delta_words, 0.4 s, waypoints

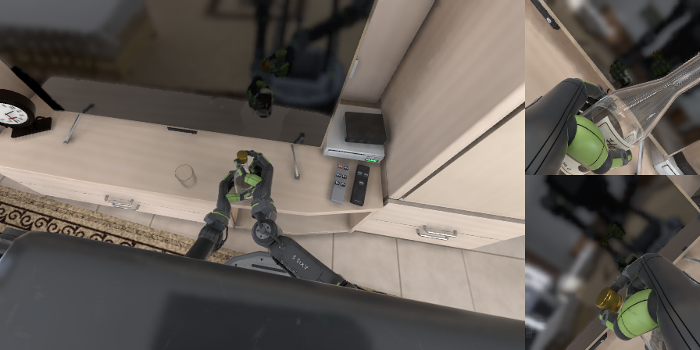R -56 572 363, -73 0 69, 69 0 73, 11, tips 15 30 123, 15 69 124, 6 44 64, -10 41 58, -21 41 52. L -50 723 372, 85 1 53, 53 2 -85, 57, tips 15 -11 124, 21 -82 125, 4 -82 125, -13 -84 121, -28 -87 109. Camera 810, 0 88 48, 100 0 0

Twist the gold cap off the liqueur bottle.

R right 0 ccw 10 close 11t506544476i511450471m500501498r499501498l500500499 L up 1 tipnear 1 tipright 1 close 14t506445480i500530493m501515497r499507499l500502501
